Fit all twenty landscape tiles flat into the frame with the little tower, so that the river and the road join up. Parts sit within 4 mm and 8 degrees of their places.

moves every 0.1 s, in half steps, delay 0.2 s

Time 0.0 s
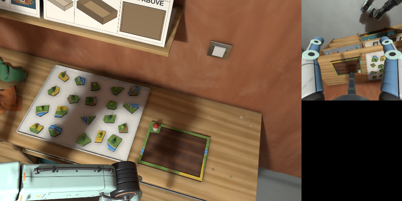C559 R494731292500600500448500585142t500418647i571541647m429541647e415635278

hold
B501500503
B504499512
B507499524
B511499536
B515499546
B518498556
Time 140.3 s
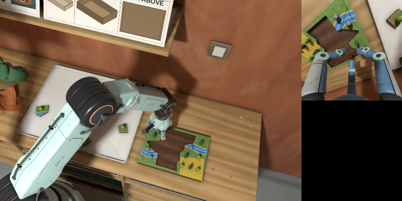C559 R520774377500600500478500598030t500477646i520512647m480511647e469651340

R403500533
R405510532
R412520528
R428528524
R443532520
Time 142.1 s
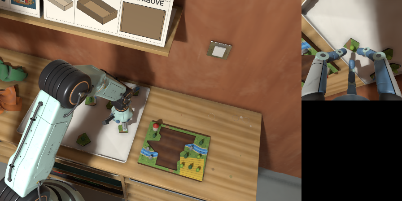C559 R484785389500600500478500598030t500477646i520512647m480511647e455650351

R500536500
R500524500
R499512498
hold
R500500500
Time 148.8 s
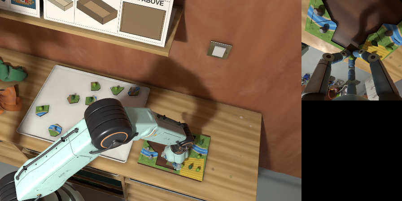C559 R540783343500600500598500479010t500487646i510506646m488507646e484657325

R501526502502498499500
R500520500
R500518500
R501512498
R503506495
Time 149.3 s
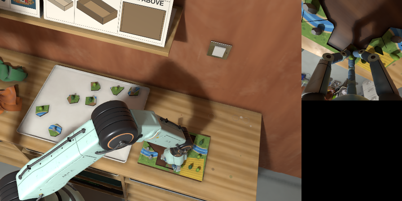C559 R541790344500600500598500482010t500487646i510506646m488507646e487661326

R503502495
R503500495
R503502497
R502506499t499515492i481488487m520489487
R502506499t499517491i479487485m522488485
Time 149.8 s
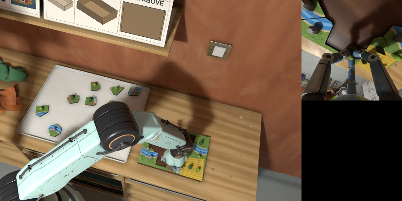C559 R541791343500600500598500482010t500487646i511506646m488506646e488662326

Rt499519489i477486483m524487483
Rt499520489i476486482m525486482
Rt499520488
Rt499520488
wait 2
R502502499
R502504499
hold
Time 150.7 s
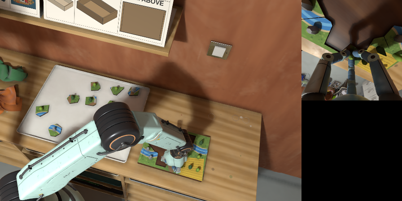C559 R541791343500600500598500482009t500487646i510505646m488506646e488662326

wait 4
R500500500
hold
hold
hold
R500500500
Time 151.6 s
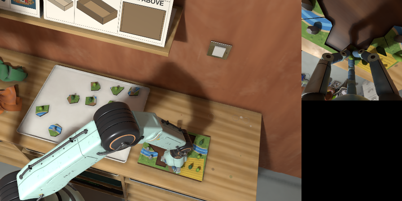C559 R541791343500600500598500482009t500487646i510505646m488506646e488662326

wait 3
Rt500514493i482490489m518490488
Rt500504498i495497497m506497497
Rt500499500i501501500m499501500
Rt500497500i503501500m497501500
Rt500495500i505503500m496502500
Rt500491500i509505500m493505500
Rt500494500i507505500m494504500
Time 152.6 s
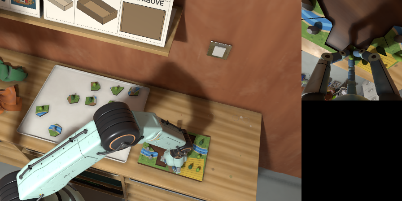C559 R541791343500600500598500482015t500484646i513507646m486507646e488662326

Ri504503500m497503500
R500496500
R502484499
R502468499500498500500
R499444502500486500500
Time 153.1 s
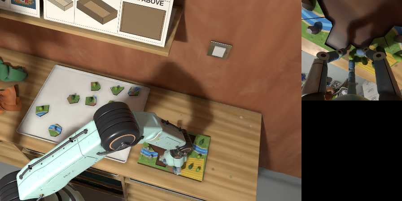C559 R541791343500600500598500482030t500477646i520511646m480512646e488661326

R491430511500472500500
R464434537500458500500
R439450564498448501500
R421472584498440501500
R415490592500434500500
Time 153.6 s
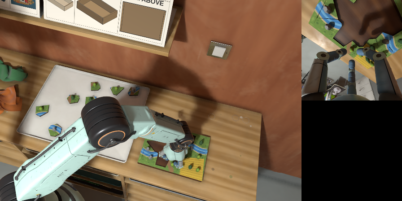C559 R536776348501600501600499506030t500477646i520511646m480512646e477650327

R415498592501432502500
R413500592501432502500
R413500592501432502500
R413500592501432502500
R413502592501432502500
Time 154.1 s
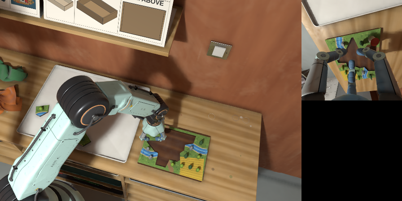C559 R513773373501600500577500564030t500477646i520511646m480512646e464647339

R411502593502432501500
R413500592502432501500
R412498595500430500500
R413500592500432500500
R412502595501430502500
